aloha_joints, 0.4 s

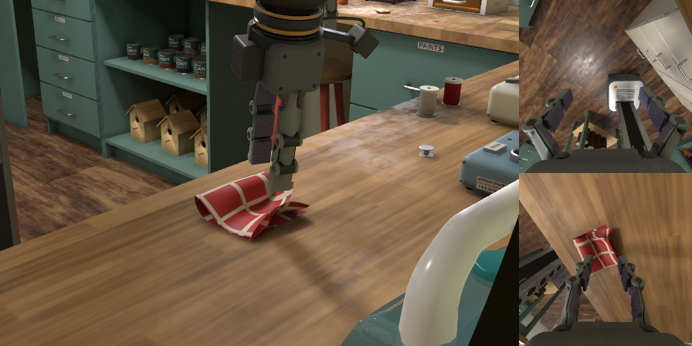R joints -1 44 83 54 -89 -26, 398 -431 76, -7 17 -98, 34 -92 -19, 44. L joints 21 0 78 0 -100 0, 531 216 98, 0 0 -100, 0 -100 0, 106. Torso joints 906. Camera 363 -1103 343, 3 92 -39, 100 -3 2
[0.375, 0.000, 1.366, -0.001, -1.742, -0.001, 1.00, -0.016, 0.769, 1.457, 0.941, -1.560, -0.447, 0.41, 0.906]

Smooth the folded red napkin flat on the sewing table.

[0.374, -0.001, 1.367, -0.002, -1.741, -0.001, 1.00, -0.194, 0.828, 1.679, 0.897, -1.436, 0.255, 0.46, 0.906]
